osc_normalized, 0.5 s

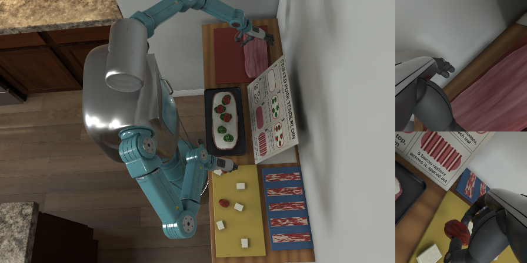R 322 -228 932, 0 0 -100, 98 -22 0, 17, tips 17 24 107, 17 67 108, 6 45 62. L 578 408 931, 0 0 -100, -99 10 0, 96, tips 15 32 111, 21 -125 112, 4 -125 113. Base. Camera 288 -636 2367, -4 39 -92, 99 -11 -9

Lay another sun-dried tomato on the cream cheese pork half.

[0.055, 0.764, -0.002, 0.001, 0.002, 0.122, 0.97, 0.000, 0.000, 0.000, 0.000, 0.000, 0.000, 0.000, 0.000, 0.000, 0.000, 0.000, 0.000, 0.000, 0.000, 0.000, -1.00, 0.000, 0.000, 0.000, 0.000, 0.000, 0.000, 0.000, 0.000, 0.000, 0.000, 0.000, 0.000]
